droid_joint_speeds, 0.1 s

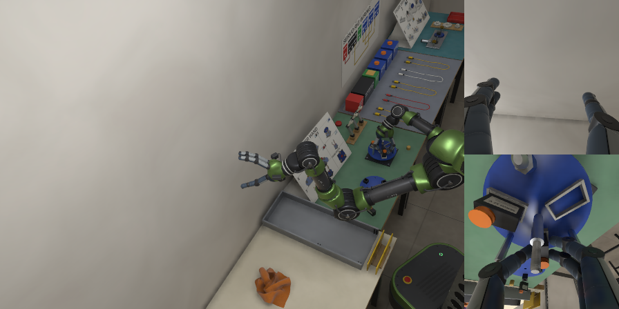R joints -6 23 74 43 -82 138, 582 -55 871, -28 22 -93, -57 -82 -3, 18, tips 0 -17 144, 12 21 146, -12 16 145. L joints 57 57 107 -4 -107 -7, 450 812 1509, 55 83 13, -4 17 -98, 126, tips 0 75 145, 12 -74 147, -12 -74 146. Torso joints 659. Base. Camera -433 1137 2592, 66 -22 -72, -50 -84 -20

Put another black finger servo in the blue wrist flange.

[0.01, -0.01, 0.02, 0.02, -0.01, -0.01, 0.54, 0.000, -0.016, 0.000, 0.000, 0.011, 0.001, 0.000, 0.016, 0.000, 0.00, 0.00, 0.00, 0.00, 0.00, 0.00, 0.00, 0.000, 0.000, 0.000, 0.000, 0.000, 0.000, 0.000, 0.000, 0.000, 0.000, 0.000, 0.000, 0.00]
